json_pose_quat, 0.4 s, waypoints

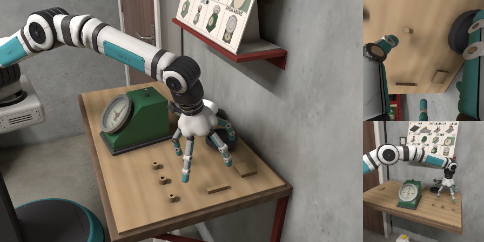R 499 -617 81, 30 -1 -95, 68 -70 22, 146, tips 0 -81 147, 111 -36 131, 48 65 146, -48 65 147, -112 -37 130. Base. Camera 55 -1219 604, 45 74 -50, 85 -52 -1
{"arm": {"position": [0.499, -0.617, 0.081], "rotation": [0.065, 0.912, 0.381, 0.138], "gripper": 0.146, "thumb": [0.000, -0.081, 0.147], "index": [0.111, -0.036, 0.131], "middle": [0.048, 0.065, 0.146], "ring": [-0.048, 0.065, 0.147], "little": [-0.112, -0.037, 0.130]}, "base": [0.000, 0.000, 0.000]}

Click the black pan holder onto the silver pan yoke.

{"arm": {"position": [0.559, -0.598, 0.042], "rotation": [0.034, 0.955, 0.284, 0.074], "thumb": [0.000, -0.082, 0.147], "index": [0.113, -0.037, 0.129], "middle": [0.048, 0.066, 0.146], "ring": [-0.047, 0.065, 0.147]}}
